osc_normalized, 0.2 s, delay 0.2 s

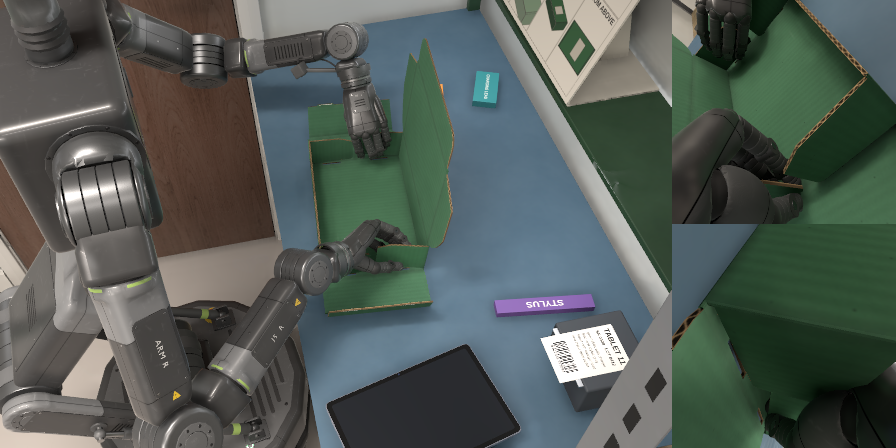R 430 -193 19, 77 -29 -57, 37 93 3, 0, tips 16 38 123, 22 50 124, 4 51 124, -12 51 122, -27 52 109. L 471 80 21, 14 -3 -99, 21 98 -1, 0, tips 14 -36 124, 21 -50 124, 2 -52 125, -13 -55 121, -27 -56 109. Base. Camera 127 -851 1036, 18 60 -78, 94 -33 -4

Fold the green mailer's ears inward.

[0.000, 0.000, 0.000, 0.000, 0.000, 0.000, 1.00, 0.000, 0.000, 0.000, 0.000, 0.000, 0.000, 0.000, 0.000, 0.000, 0.000, 0.000, 0.000, 0.000, 0.000, 0.000, 0.000, 0.000, 0.000, 0.000, 0.000, 0.000, 0.71, 0.003, 0.040, 0.000, -0.001, -0.045, 0.006, 0.003, -0.048, 0.000, -0.001, -0.024, 0.000, -0.002, -0.042, 0.000, 0.000, 0.000, 0.000]
